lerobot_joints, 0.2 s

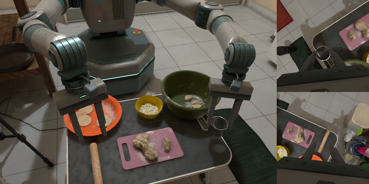R joints 93 14 -74 40 76 -91 10, 862 -187 444, 21 6 -98, 26 -97 0, 56. L joints 90 21 -84 41 87 -81 -6, 863 258 362, 20 -10 -97, -43 -90 0, 62. Torso joints 77. Camera 1256 -159 964, -71 20 -68, 27 96 1
{"right_j1.pos": 93.5, "right_j2.pos": 14.1, "right_j3.pos": -73.6, "right_j4.pos": 40.2, "right_j5.pos": 76.4, "right_j6.pos": -90.8, "right_j7.pos": 9.9, "right_grip.pos": 43, "left_j1.pos": 90.3, "left_j2.pos": 21.4, "left_j3.pos": -84.4, "left_j4.pos": 41.3, "left_j5.pos": 87.2, "left_j6.pos": -80.9, "left_j7.pos": -5.7, "left_grip.pos": 48, "t1.pos": 77.3}

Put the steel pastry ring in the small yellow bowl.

{"right_j1.pos": 93.5, "right_j2.pos": 14.1, "right_j3.pos": -73.6, "right_j4.pos": 40.2, "right_j5.pos": 76.4, "right_j6.pos": -90.8, "right_j7.pos": 9.9, "right_grip.pos": 43, "left_j1.pos": 90.1, "left_j2.pos": 19.8, "left_j3.pos": -83.7, "left_j4.pos": 43.2, "left_j5.pos": 87.3, "left_j6.pos": -81.4, "left_j7.pos": -8.3, "left_grip.pos": 45, "t1.pos": 77.3}
